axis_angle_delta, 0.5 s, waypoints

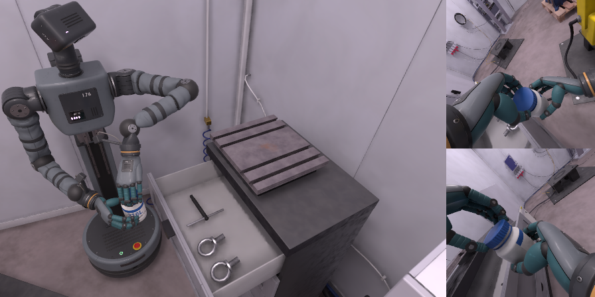R 453 51 207, 26 95 -14, 96 -27 -6, 63, tips 10 9 124, 21 85 125, 3 87 125, -12 88 122, -28 79 109. L 450 50 284, 1 4 -100, -87 49 1, 52, tips 15 -15 124, 21 -83 125, 4 -81 125, -12 -75 122, -28 -83 110. Camera 1119 -20 1017, -64 41 -65, 50 86 4

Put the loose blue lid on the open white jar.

right position: 0.0 -0.1 0.2; rotation: 0.65 -0.67 0.35 0.2; gripper: 4.8; thumb: 0.8 4.6 -1.3; index: 0.0 -2.6 -0.4; middle: 0.1 -1.7 -0.3; ring: 0.0 -0.6 0.0; little: 0.0 0.1 0.0
left position: 0.2 0.1 -0.1; rotation: 0.00 0.04 -1.00 40.8; gripper: 3.7; thumb: 0.3 -3.9 -1.2; index: 0.0 2.5 -0.5; middle: 0.1 1.4 -0.3; ring: 0.0 0.0 0.0
